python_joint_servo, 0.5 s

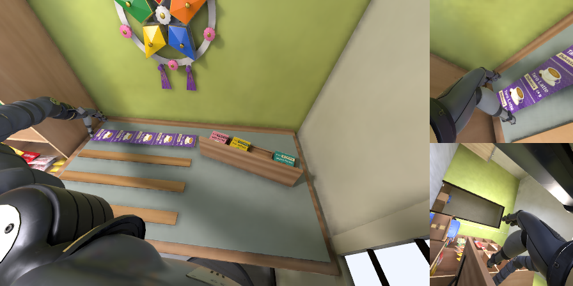R joints -1 14 -87 86 128 -44 155, -10 204 -26, 7 100 -1, -94 7 33, 96, tips 15 -12 123, 21 106 124, 4 106 125, -13 107 122, -28 104 102. L joints 105 90 -135 51 135 -35 -39, 384 792 75, 1 0 -100, -93 -36 -1, 96, tips 15 12 123, 21 -105 124, 4 -105 125, -13 -106 122, -28 -104 103. Torso joints 734. Base. Head 26 49. Camera 120 35 603, 60 29 -75, 44 -90 0
right.servo_j([-0.017, 0.249, -1.521, 1.508, 2.236, -0.774, 2.707])
right.gripper.move(0.096)
right.move_thumb(0.015, -0.012, 0.123)
right.move_index(0.021, 0.106, 0.124)
right.move_middle(0.004, 0.106, 0.125)
right.move_ring(-0.013, 0.107, 0.122)
right.move_little(-0.028, 0.104, 0.102)
left.servo_j([1.832, 1.577, -2.357, 0.882, 2.356, -0.606, -0.688])
left.gripper.move(0.096)
left.move_thumb(0.015, 0.012, 0.123)
left.move_index(0.021, -0.105, 0.124)
left.move_middle(0.004, -0.105, 0.125)
left.move_ring(-0.013, -0.106, 0.122)
left.move_little(-0.028, -0.104, 0.103)
torso.move(0.734)
base.move(0.000, 0.000, 0.000)
head.move(0.450, 0.849)

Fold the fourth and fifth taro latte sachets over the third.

left.servo_j([1.724, 1.512, -2.414, 0.791, 2.650, -0.576, -0.874])
left.move_thumb(0.015, 0.011, 0.123)
left.move_middle(0.004, -0.106, 0.125)
left.move_little(-0.028, -0.103, 0.103)
